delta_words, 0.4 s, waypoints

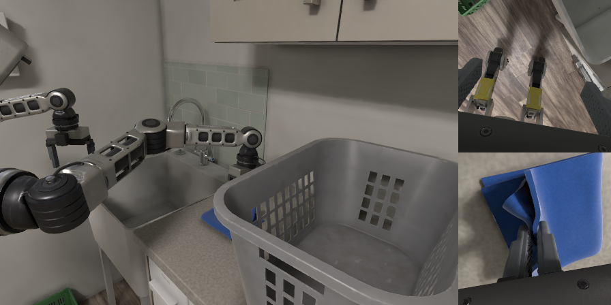R 47 459 771, -10 99 -13, -70 -16 -70, 7. L -493 356 817, 0 100 0, 100 0 -2, 110. Camera 1436, 0 36 93, 100 -1 0

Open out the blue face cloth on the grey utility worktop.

R left 62 up 49 near 59 tipaway 1 cw 1 tipright 1 close 1 L right 0
